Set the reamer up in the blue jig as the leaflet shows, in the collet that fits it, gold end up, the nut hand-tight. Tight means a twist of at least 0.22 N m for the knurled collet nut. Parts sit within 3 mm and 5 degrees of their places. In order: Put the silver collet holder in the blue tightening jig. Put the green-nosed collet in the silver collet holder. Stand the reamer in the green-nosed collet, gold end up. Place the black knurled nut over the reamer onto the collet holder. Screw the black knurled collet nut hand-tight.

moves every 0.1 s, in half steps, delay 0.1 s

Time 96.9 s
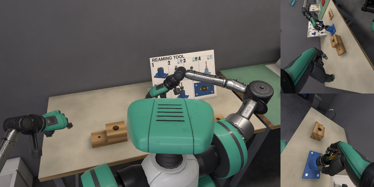C539 R522680445500600501400500498051t515514625i521580625m504579626r488580622l472582609e622635411 L418661389474587543415500447040t516491625i515416626m507456574r491460566l479461560e408634276

R500498502496396500500
R498498500496396502500e425488549
R496498500496398502500
R498498500498398500500
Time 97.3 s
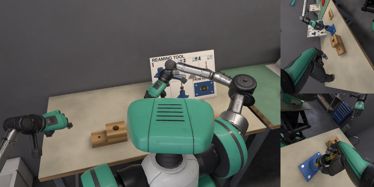C539 R522680446500600500429500430051t515514625i521580625m504579626r488580622l472582609e609633420 L418661389474587542415500447040t516491625i515416626m507456574r491460566l479461560e408634276

R498498500498398500500e412492536
R496498502498408500500
R496496502500426498500e432484518
R498496500500454498500
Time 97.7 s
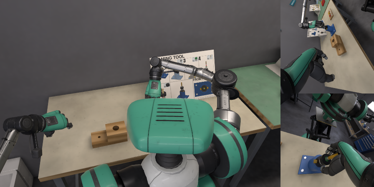C539 R521680446499600500490500400051t515514625i521580625m504579626r488580622l472582609e592632428 L418661389474587542415500447040t516491625i515416626m507456574r491460566l479461560e408634276

R500498500500480498500
hold
hold
hold
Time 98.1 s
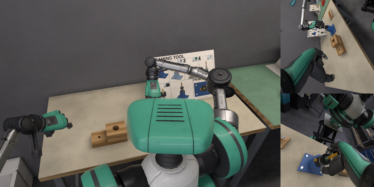C539 R521680446500600500505500400051t515514625i521580625m504579626r488580622l472582609e587631429 L418661389474587543415500447040t516491625i515416626m507456574r491460566l479461560e408634276

hold
Rt500504500i500496500m500496500r500496500l500497500
Rt500510500i500490500m500490500r500490500l500491500
Rt500512500i500488500m500488500r500488500l500489500
Rt500504500i500498500m500499500r500494500l500494500
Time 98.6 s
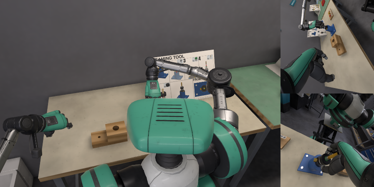C539 R521680446500600500505500400039t515519625i521574626m504573626r488574622l472576609e586631429 L418661389474587543415500447040t516491625i515416626m507456574r491460566l479461560e408634276

Rt501508498i499497499m500500499l500498500
Rt501517496i499493498m501498498
R500500500500508500500t502519495i499491498m501496498
R502500498500530500500t501514497i500490498m500494498r500499499l500499500
